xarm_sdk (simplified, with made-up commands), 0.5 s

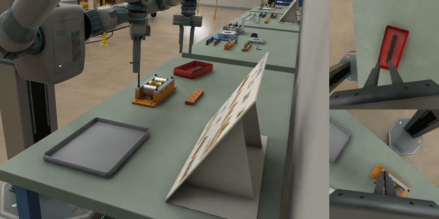R 468 -62 126, -1 0 -100, -51 86 1, 4. L 516 359 116, 0 0 -100, 98 18 0, 32. Base. Camera 986 -1113 467, -33 86 -39, 93 37 5
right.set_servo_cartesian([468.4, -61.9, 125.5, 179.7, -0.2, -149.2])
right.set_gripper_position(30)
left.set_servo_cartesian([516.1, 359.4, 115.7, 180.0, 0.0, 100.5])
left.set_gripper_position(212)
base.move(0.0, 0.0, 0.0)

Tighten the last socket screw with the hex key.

right.set_servo_cartesian([467.1, -59.0, 125.2, 179.7, -0.1, -169.7])
right.set_gripper_position(0)
left.set_servo_cartesian([516.2, 359.3, 115.7, 180.0, 0.0, 100.5])
